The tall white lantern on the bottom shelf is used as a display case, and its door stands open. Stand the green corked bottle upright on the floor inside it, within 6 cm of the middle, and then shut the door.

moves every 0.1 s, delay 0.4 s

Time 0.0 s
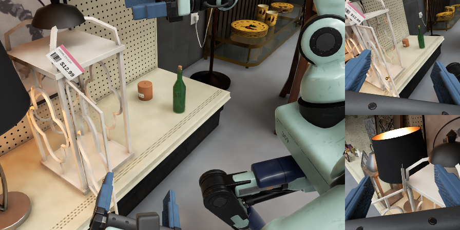C535 R473542423404507472472502596094e571477428 L485589329496507600591541501094e536527275

hold
R500504506500502498500
R499510515499505495500
R500518527499509490500
R501526536499512486500
R504531541499513483500
R506534543498514481500
R509534541498514479500
R511534539498513479500
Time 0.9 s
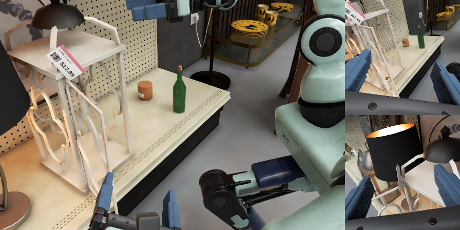C535 R473545426404511476476504597094e571477428 L485589329496507600591541501094e536527275

R513533537498513478500
R514534536497513478500
R515533535497512478500
R516533534497512479500
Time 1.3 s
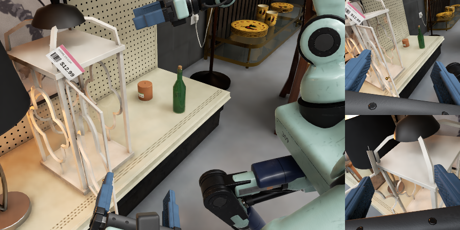C535 R474556440405531490492509599094e570477428 L485589329496507600591541501094e536527275

R517533533496512479500
R518533532496512479495
R519533531495512479500
R519532531495512479500
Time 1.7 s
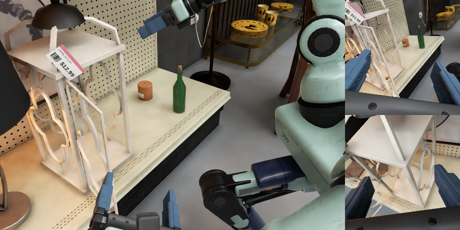C535 R479567452415553501509512599094e570477428 L485589329496507600591541501094e536527275

R520532531495512480496
R520532531495513480500
R522534532495514481495
R524536533494515481500
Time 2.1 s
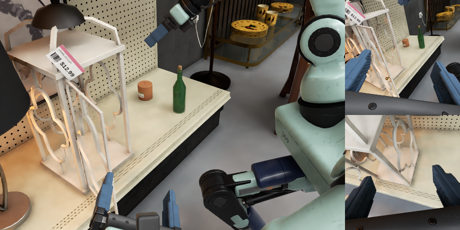C535 R485578462431572508524512596089e566479431 L485589329496507600591541501094e536527275

R526538535494516481495
R528541536495517482500
R530543539496518484496
R532546542498520486500
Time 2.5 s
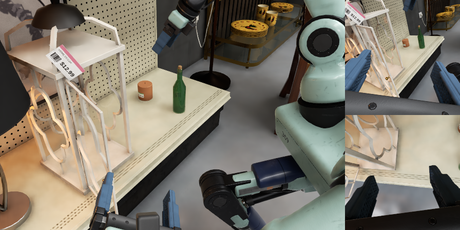C535 R491588472450586512540511591080e559482434 L485589329496507600591541501094e536527275

R530544541501518490500
R524538536504512497500
R519532531506506502500
R516528528507503505500
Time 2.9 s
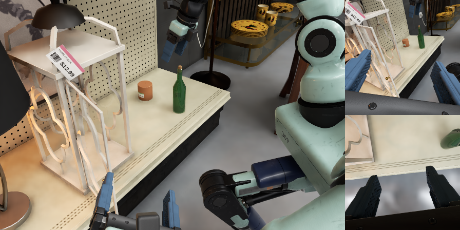C535 R499601484470595513558507581071e550489441 L485589329496507600591541501094e536527275

R514525524508501506503
R512521521508501507500
R510517519508501507496
R508513518507501507500e542517538
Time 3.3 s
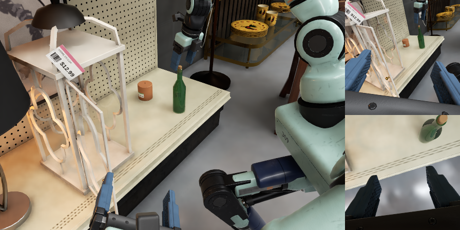C535 R508614496479596519570501571071e544497448 L485589329496507600591541501094e536527275

R506512518508500508500e540520534
R507517523510500511500
R507523528513500514500
R506522530514500515500
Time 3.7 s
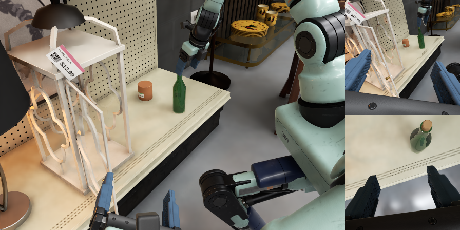C535 R512623503473592527571500570071e552503461 L485589329496507600591541501094e536527275

R503518527513500514500
R500511519509500510500
R500506510
hold
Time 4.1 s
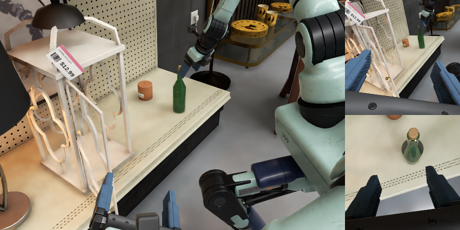C535 R515628510464586537571499570070e567512474 L485589329496507600591541501094e536527275

hold
hold
hold
hold
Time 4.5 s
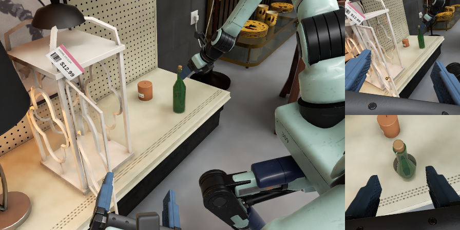C535 R516633518454576546571500570070e580524482 L485589329496507600591541501094e536527275

hold
R500501499
hold
hold
R500501500
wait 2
R493505508
R486511516
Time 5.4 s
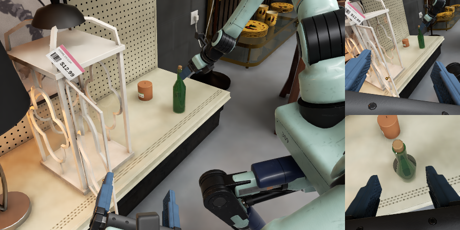C535 R516633517454576546571500570070e581525482 L485589329496507600591541501094e536527275

R477518524
R474521529501500500500
R475519527
R480515521
R487509512
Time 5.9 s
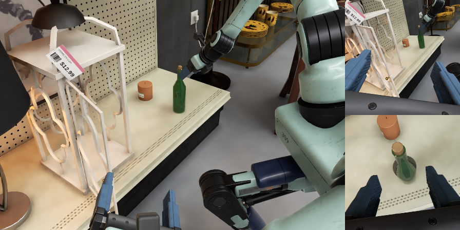C535 R514635520454575546571500570070e579527483 L485589329496507600591541501094e536527275

R493504506
hold
hold
hold
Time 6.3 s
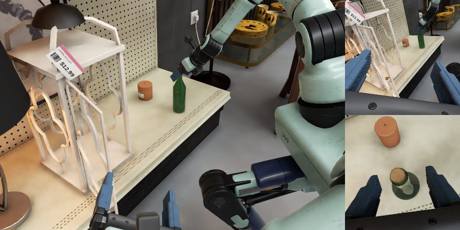C535 R506641528454575547571500570070e573535485 L485589329496507600591541501094e536527275

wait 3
R501499501
hold
hold
R500500500
hold
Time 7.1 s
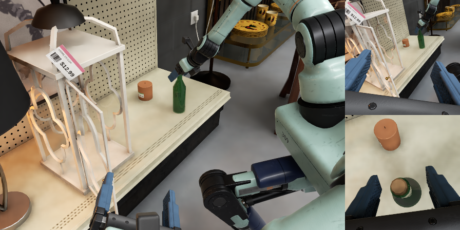C535 R504642530454575547571500570070e571537485 L485589329496507600591541501094e536527275

hold
R500500500500500500460
R500500500500500500460
R500500500500500500460
R500500500500500500463
hold
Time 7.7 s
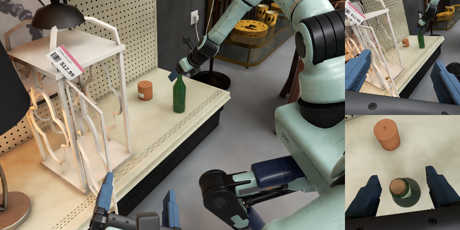C535 R504642530454575547571500570070e571537485 L485589329496507600591541501094e536527275

hold
R500496500
R500489500
R500481500
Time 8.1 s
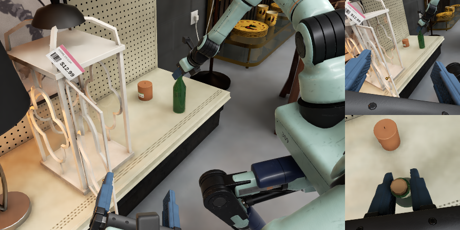C535 R504642530454575547571500570026e571537485 L485589329496507600591541501094e536527275

R500476500
R500478500
R500486500
hold
hold
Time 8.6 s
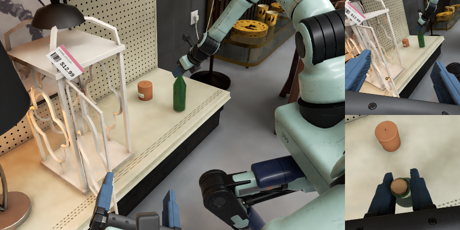C535 R504639530454575547571500570026e571534484 L485589329496507600591541501094e536527275

hold
R496499489
R492499476
R486499458
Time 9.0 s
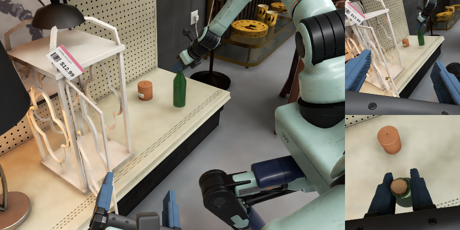C535 R504634530454575547571500570026e571529483 L485589329496507600591541501094e536527275

R483499446e481490493
R480500436
R479500432500499500500
R478500430
R478499430499499500500
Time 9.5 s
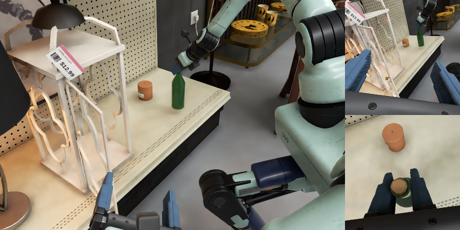C535 R502634524454575547571499570026e570528482 L485589329496507600591541501094e536527275

R477499429
R477500430
R475500430500499500500
R474500431
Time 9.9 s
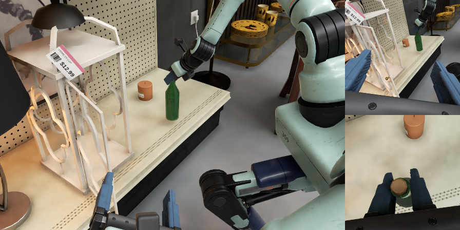C535 R496634502453575547571499571026e562526480 L485589329496507600591541501094e536527275

R472500431
R470500432
R467500433
R464499436499500500500
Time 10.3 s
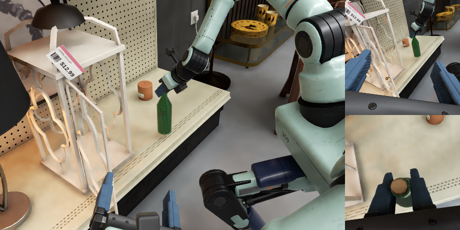C535 R488634480453575547570500571026e551529476 L485589329496507600591541501094e536527275

R458499441
R452500447
R442500461
R436499477e472523472
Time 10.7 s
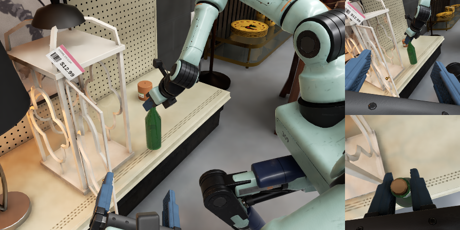C535 R478635457453575547570499571026e537536470 L485589329496507600591541501094e536527275

R431499495
R431499509
R433499517
R439499520
